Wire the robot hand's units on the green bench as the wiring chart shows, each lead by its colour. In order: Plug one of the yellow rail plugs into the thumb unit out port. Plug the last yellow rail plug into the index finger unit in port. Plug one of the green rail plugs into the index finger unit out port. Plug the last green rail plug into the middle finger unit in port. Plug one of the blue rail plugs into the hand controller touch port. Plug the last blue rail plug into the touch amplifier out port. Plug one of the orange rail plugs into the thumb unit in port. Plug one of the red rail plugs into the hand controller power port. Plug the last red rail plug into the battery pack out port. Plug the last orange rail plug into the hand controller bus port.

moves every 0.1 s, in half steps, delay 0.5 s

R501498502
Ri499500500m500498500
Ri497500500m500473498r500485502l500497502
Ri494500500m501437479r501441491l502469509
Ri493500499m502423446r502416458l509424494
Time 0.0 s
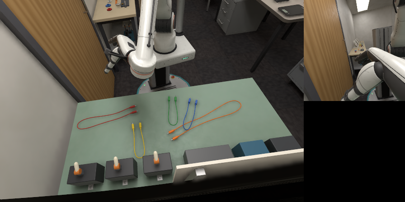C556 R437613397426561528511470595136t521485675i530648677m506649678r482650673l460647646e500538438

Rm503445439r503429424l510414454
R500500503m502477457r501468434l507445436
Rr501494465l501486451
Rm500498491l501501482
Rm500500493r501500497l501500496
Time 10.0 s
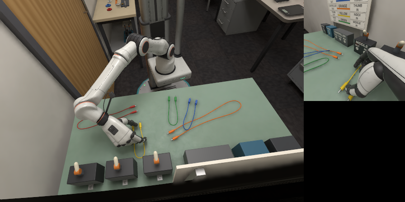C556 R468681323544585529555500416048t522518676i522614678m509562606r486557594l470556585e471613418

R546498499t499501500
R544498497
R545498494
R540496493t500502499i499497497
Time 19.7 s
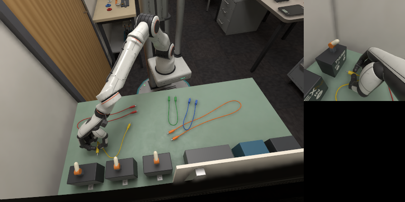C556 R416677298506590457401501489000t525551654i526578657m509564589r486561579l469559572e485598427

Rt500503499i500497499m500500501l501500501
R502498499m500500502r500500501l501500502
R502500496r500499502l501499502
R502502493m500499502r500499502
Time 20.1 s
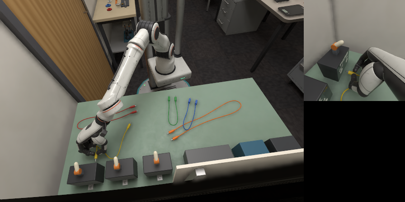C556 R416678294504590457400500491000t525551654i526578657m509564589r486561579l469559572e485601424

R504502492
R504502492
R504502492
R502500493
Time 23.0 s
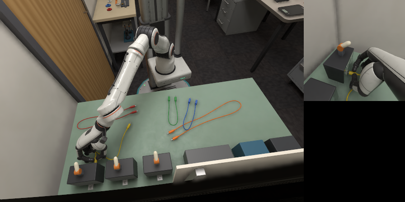C556 R417679288504590456400500492000t522553654i526578658m509564589r486561579l469559572e484605419

R505496491
R505496491
R504496489
R505496488
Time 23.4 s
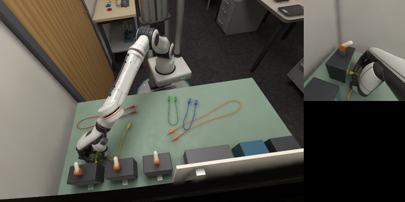C556 R417680287504590457400500492000t523553655i526579658m509563589r486561579l469559572e484606418

R507496486
hold
R505496493
hold
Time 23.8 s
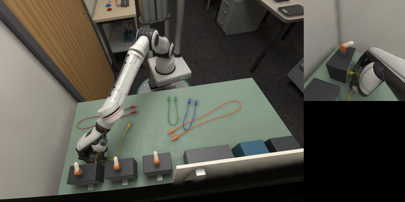C556 R417680286504590457400500492000t522553654i526579658m509563589r486561579l469559572e484607417

hold
R503496497
R503496500
R501496504
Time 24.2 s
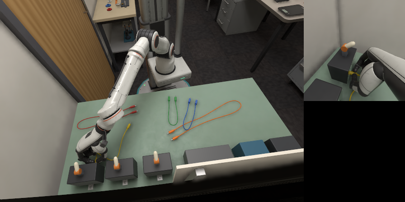C556 R417680285504590457400500492000t522553655i526579658m509563589r486561579l469559572e484608417

R501496507
hold
R499496506
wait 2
Rt503509496i502490495
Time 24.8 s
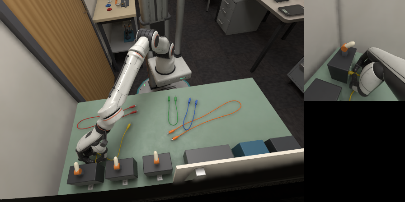C556 R417680285504590456400500492000t523553655i526578658m509563589r486561579l469559572e484607417

Rt499500500i500499500
Rt500499500i500501500
Rt500498500i500502500
Rt500498500i500503500
Rt500497500i500503500
Rt500492499i499509499m500499506r500498505l501498504
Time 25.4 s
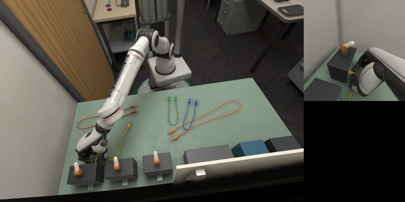C556 R417680286504590457400500492000t524552655i526578658m509563589r486561579l469559572e484607417

R501496502m500498510l500498505
Rt500497500m500498511r500496506l501498508
Rm499500509r500498507l501499506
Rm499500506r500499506l500500504
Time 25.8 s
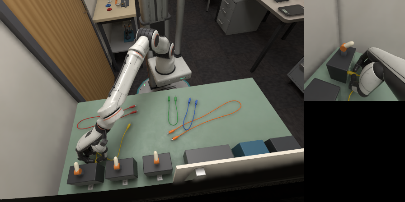C556 R417680286504590457400500492001t524550655i526581658m509563589r486561579l469559572e484607418

Rr500500506l500500502
Rm500500502r500500503l500500502
Rr500500503l501500502
Rm500501501l501500502
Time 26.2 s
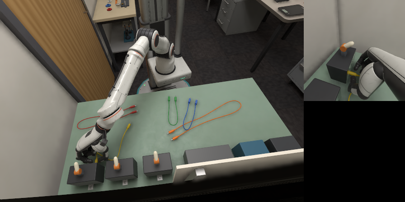C556 R417679286504590457400500492010t524544655i525589657m509561601r486557587l469556580e484607417

Rl501499501
Rl501499501
R501486507498496501500t500494499i499505499
R499468514496488501500t499489500i498510499
R499454524493478498500t498485507i497513506
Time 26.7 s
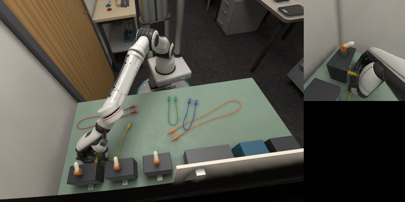C556 R417679286504590456400500492010t524544655i525590657m509561605r486557594l470556584e484607417

R505458532489466496500t495485515i497516517
R508464535486462496500t498486519i498514520
R510474534488466495500t502491514
R511484530491470495500t502497507i500503505
R510490528492472496500
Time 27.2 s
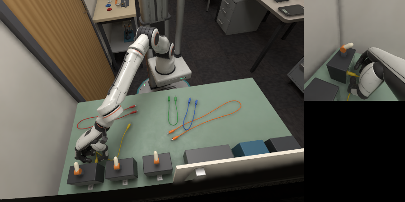C556 R417675287506589455401499486021t523537655i524597657m509562605r486557594l470555584e484602422

R510492528492470496500t501500500
R513494528493470495500t502497500
R514496527496468495500t499498500
R514496527497466497500
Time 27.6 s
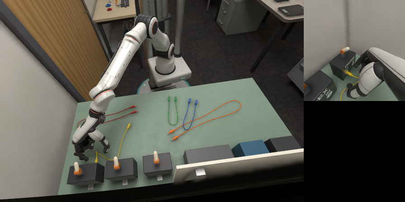C556 R419669294521585452408500461046t522520675i521614678m509562605r486557594l470555584e483595433

R516498528496462495500t498500500
R521500532496456495500
R523500538495448494500
R526498541496442493500
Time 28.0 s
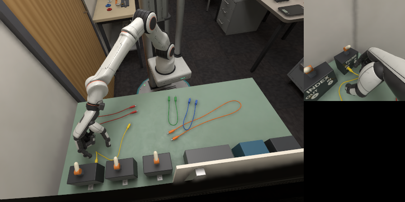C556 R422668299533582453418500442047t524519676i521614678m509562605r486557594l470555584e481593437

R528502544498440494500
R533504546500440497500
R534508547503442503500
R534514544502448506500
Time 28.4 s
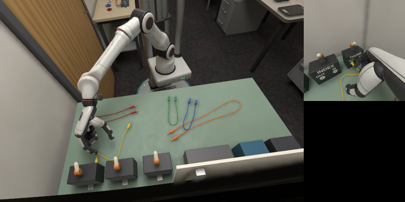C556 R427668306546581464439500421048t521519676i521614678m509562605r486557594l470555584e475595438

R532522539503458503500
R525528524503470500500
R517528512502482499500
hold
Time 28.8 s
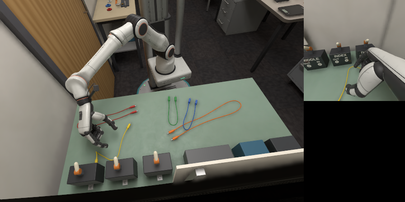C556 R434669317558580486478499402048t521519676i521614678m509562605r486557594l470555584e468601434

R504504502
hold
hold
R516506500
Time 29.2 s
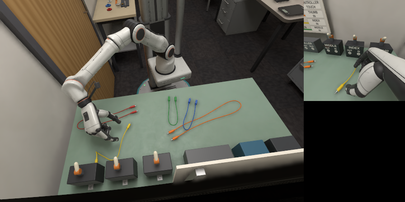C556 R439674324557582502505500400048t521519676i521614678m509562605r486557594l470555584e466605431

R527518498
R524526498500498500500
R519526498
R526518494
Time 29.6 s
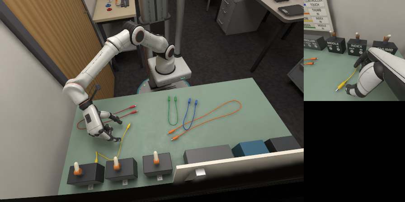C556 R440675324557582504506500400048t521519676i521614678m509562605r486557594l470555584e465605431

R539506488
R546498483
R546498480
R542500478
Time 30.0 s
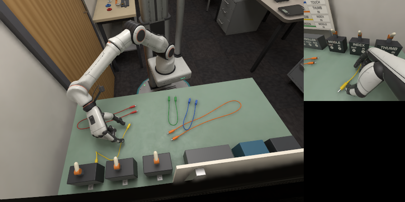C556 R444680323557582504507500400048t521519676i521614678m509562605r486557594l470555584e467605430

R541498474
R538498471
R538496471
R536498468
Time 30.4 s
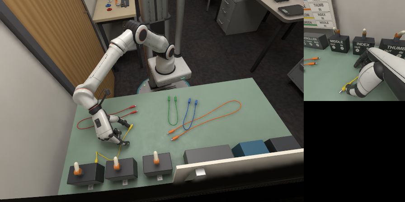C556 R452682320557582504507500400048t521519676i521614678m509562605r486557594l470555584e471603429

R531496469t500501500i500497496
R518488480500494500500i501491486
R505480496500488500500i502488479
R496480508499484498500i502490483
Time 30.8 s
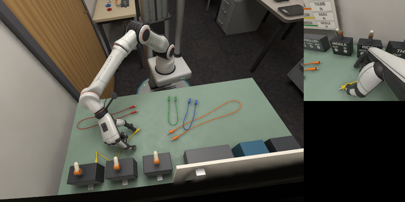C556 R461682314557582505507500400048t521519676i521614678m509562605r486557594l470555584e474603427

R491486515499482498500i502491492
R491490518499480498500i502490499
R491496518500478500500t500509497i500498499m500500499r500500499l500500499
R491498518500476500500t500503496i500499500m500500501r500501500l500500501
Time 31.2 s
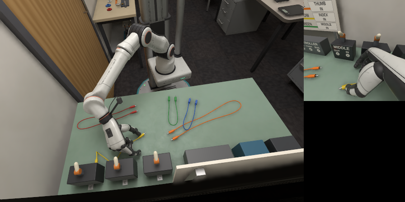C556 R466680309557582507511501401043t521519676i522606669m509562605r486557594l470555584e474606423

R490498519500476500500t500504492i500497500m500500501r500501500
R491500520502476499500t501506485r500500501l500500501
R492500519502476499500t502512483
R491502518502478499500t502510487i500499500
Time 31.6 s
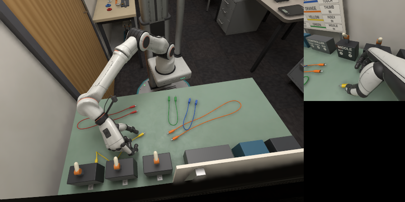C556 R464678312556582514524500403037t521520676i525593657m509562605r486557594l470555584e471611420

R491502518500480500500t501508494r500500499
R493508516502482499500t501505499
R496510514502486499500t501505500
R498508507502492499500t501504499i501495498m500500499r500500499l501500499
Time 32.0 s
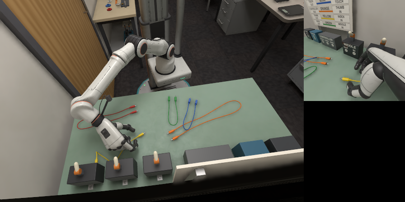C556 R462678316552582524541500409025t523530664i525591657m509562606r486557594l470555585e467619416

R501500504t501509496i502490495m500500496r500500496l501500496
Rt500499500i500499500m500501500r499500500l501500500
Rt500499501i499504502m500500501r500500501l500500501
R504498502t499497502
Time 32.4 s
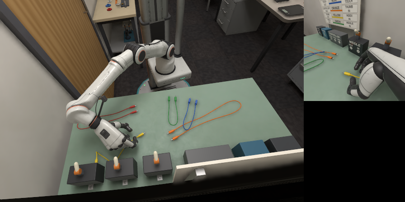C556 R460680319548582531553500415015t524540655i525591657m509562606r486557594l470555585e464626412

R514502504500502500500m500500501r500500501
R526508507498504501500
R532512507498506501500
R531516506498506501500
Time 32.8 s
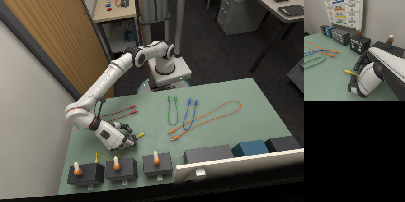C556 R459681320548582532555500417008t525545653i526586655m509562604r486557592l470555583e464627412

R521520503498506501500
R511520504500506500500
R504512502
hold
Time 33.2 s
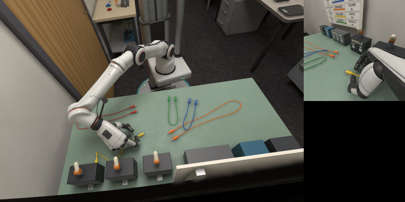C556 R463682321549582531554500416012t524543655i525590657m509562605r486557594l470555585e467621414

R501496502498500501500
hold
hold
hold
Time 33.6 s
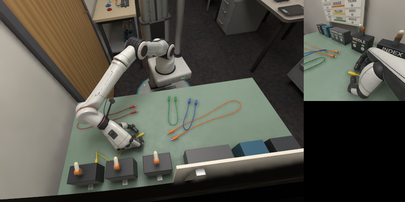C556 R467687321550582529550500413012t524543655i525590657m509562605r486557594l470555585e468617416

R501500504
hold
R501500502t500504500i500497500
Rt500506500i500495500
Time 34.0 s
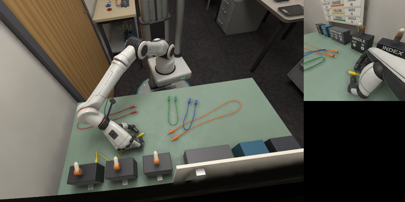C556 R467687321550582529550500413012t524543655i525590657m509562605r486557594l470555585e469617416

Ri500495500
Ri500494500
Rt500502500i501494500
Ri501494500
Rt500503500i501494499
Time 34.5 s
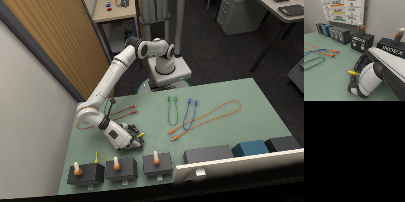C556 R467688321550582529550500413008t524546655i525588657m509562605r486557594l470555585e469617416

Rt500503500i500494499
Rt500504500i500494500
Rt500500499i500499499
R500500503t501502498i501497497m500500498r500500498l501500499
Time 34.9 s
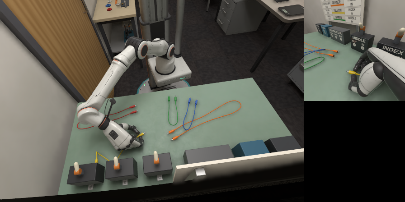C556 R467688321550582529550500413001t524550655i526582657m509562605r486557594l470555585e469617416

Rt501505497i501495496m500499495r500500496l501500496
R501500502t501506497i501494497r500500496
R503500503i501495498m500500495r500500496l501501496
Rt500503499i500497499m500500495r500500496l501501496
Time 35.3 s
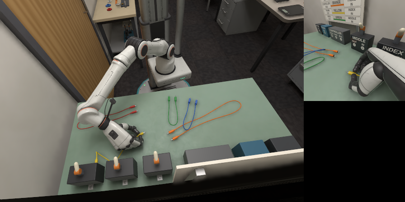C556 R467687321550582529550500413000t524551655i526578658m509562605r486557594l470555585e469617416

Rt500504499r500501496
R501500502i500496498m500500496r500501496l500501497
Rt500505498i501495497m500500496r500501496l500501497
Rt500506498i501494497m500500496r500501496l500501497
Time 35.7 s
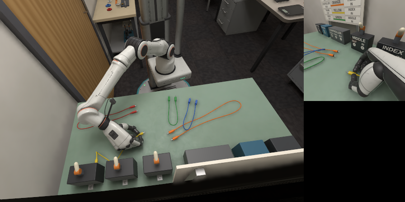C556 R467688321550582529550500413000t525551654i526578657m509561600r486557589l470556581e469617416

Rm500501496r500501497l500501497
Rt501508497i502493497r499501497
R501498502m500502498r499502498l500501498
R503482503500508503500i501493496m500502498l500501499
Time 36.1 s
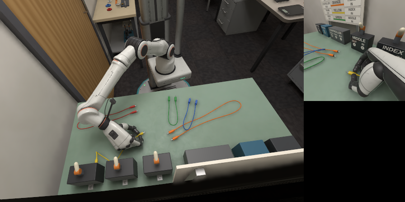C556 R467688321550582529550500413000t524551654i526578657m509562594r486557584l470557576e469617416

R501462504498520504500t500506497i500494496r500502499l500501499
R494448508495532507500t500505498i500494497r500502499
R485452510495542512500t500506497
R475458510494552515500t501507497i501493496
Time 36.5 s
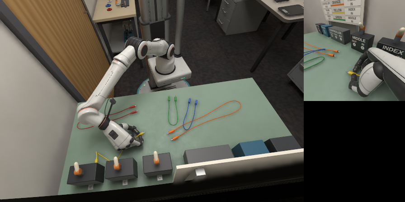C556 R467688321550582529550500413000t525551655i527578657m509563590r486559581l469558573e469617416

R466466512496556517500
R462478513497558513500
R459484510499558508500
R460490505499558506500
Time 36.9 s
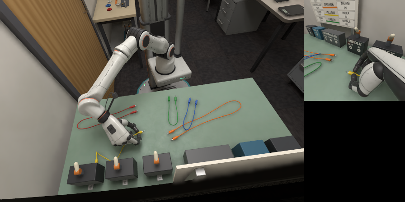C556 R465680321550585516530500405000t524551655i526578657m509564589r486561580l469559572e474604426

R465492498501558504500
R470496491500556503500
R472500485500554503500
R478504482501548504500
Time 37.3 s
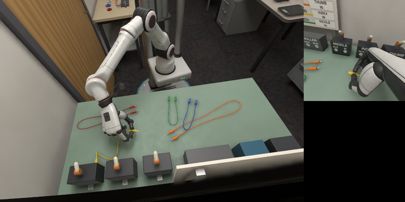C556 R457675322546589494487500401000t524551655i526578657m509564589r486561579l469559572e483591442

R486502483501540504500
R489502483500536503500
R490502482500534503500
R492504481498532501500
